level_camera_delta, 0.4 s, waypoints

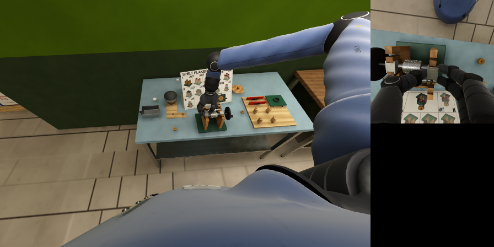R 143 739 571, 2 100 0, -99 2 -14, 21, tips 0 -22 177, 15 22 178, -15 21 178. Base. Camera 903, 0 84 54, 100 0 0

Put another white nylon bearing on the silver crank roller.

R500503500500501501486t500507497i500495499m500494498 B499500500
